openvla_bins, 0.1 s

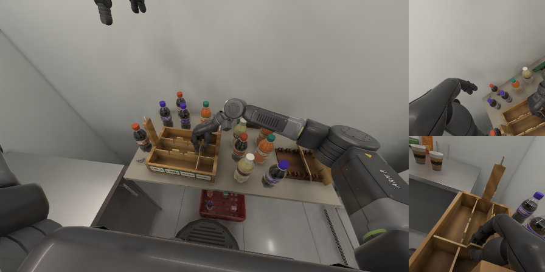R -18 53 577, -13 85 51, -96 -23 14, 3, tips 15 36 125, 24 53 126, 6 55 125, -10 43 56, -22 42 51. L -148 -234 252, 0 64 76, -12 76 -64, 96, tips 15 12 123, 24 -105 124, 6 -106 125, -10 -40 66, -22 -39 60. Head 7 50. Camera 1484, 0 -64 -77

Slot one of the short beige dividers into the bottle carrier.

128 128 128 128 128 128 19 128 126 128 128 130 128 128 130 128 128 128 128 128 128 128 128 128 128 128 128 128 255 128 128 128 128 128 128 128 128 128 128 128 128 128 128 128 128 128
